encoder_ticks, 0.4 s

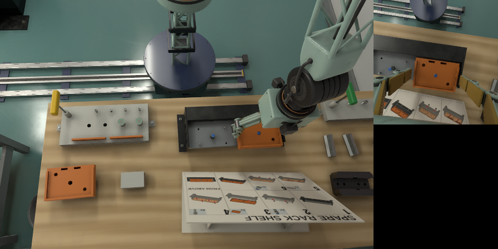R joints -15 51 107 0 22 15, 752 199 92, 0 0 -100, 0 100 0, 156. Torso joints 310. Base. Camera 977 -108 871, -32 8 -94, 7 100 6
1872,2629,3269,2047,2293,2223,156,310,0,0,2048

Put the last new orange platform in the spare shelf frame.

1887,2602,3273,2048,2316,2208,159,310,0,0,2048
